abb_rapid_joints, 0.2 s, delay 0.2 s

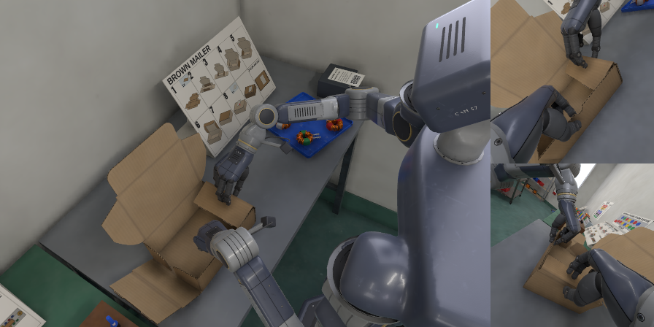R joints 45 59 -83 91 97 -54 -49, 473 -22 84, 7 31 -95, 16 94 32, 24, tips 15 27 124, 24 67 126, 6 64 127, -10 40 66, -21 39 60. L joints 56 18 -69 121 23 -85 -1, 426 119 61, 5 -3 -100, -89 45 -5, 0, tips 16 -32 124, 18 -45 123, 6 -45 62, -10 -43 56, -22 -41 51. Torso joints 558. Base. Camera 105 477 922, 35 -56 -75, -88 -47 -6
T_ROB_R: MoveAbsJ [45.2,58.5,-82.8,90.9,96.6,-54.4,-49.2], vmax, fine, tool0;
T_ROB_R: g_MoveTo 23.5;
T_ROB_R: Set_thumb [15.0,27.3,124.0];
T_ROB_R: Set_index [23.6,67.5,125.6];
T_ROB_R: Set_middle [5.8,64.2,126.6];
T_ROB_R: Set_ring [-9.7,40.4,66.0];
T_ROB_R: Set_little [-21.4,39.1,59.7];
T_ROB_L: MoveAbsJ [56.5,18.4,-69.4,120.8,22.8,-85.5,-1.3], vmax, fine, tool0;
T_ROB_L: g_MoveTo 0.0;
T_ROB_L: Set_thumb [16.5,-31.8,123.8];
T_ROB_L: Set_index [18.0,-45.0,123.2];
T_ROB_L: Set_middle [6.4,-44.7,62.5];
T_ROB_L: Set_ring [-10.0,-43.2,55.8];
T_ROB_L: Set_little [-21.5,-41.5,51.2];
Set_torso [558.3];
Set_base [0.0,0.0,0.0];

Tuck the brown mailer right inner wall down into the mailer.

T_ROB_R: MoveAbsJ [44.1,58.5,-83.5,89.6,95.5,-54.3,-48.4], vmax, fine, tool0;
T_ROB_R: g_MoveTo 22.4;
T_ROB_R: Set_thumb [15.0,29.0,124.1];
T_ROB_R: Set_index [23.6,67.4,125.6];
T_ROB_R: Set_middle [5.9,64.5,126.6];
T_ROB_R: Set_ring [-9.7,40.4,66.1];
T_ROB_R: Set_little [-21.2,39.1,59.8];
T_ROB_L: MoveAbsJ [56.0,18.9,-69.1,120.2,23.2,-84.9,-1.3], vmax, fine, tool0;
T_ROB_L: Set_thumb [17.1,-56.6,114.1];
T_ROB_L: Set_index [21.7,-23.5,110.4];
T_ROB_L: Set_middle [6.4,-44.7,62.4];
T_ROB_L: Set_ring [-10.1,-43.5,55.5];
T_ROB_L: Set_little [-21.1,-41.5,51.2];
Set_base [0.1,-0.1,0.0];
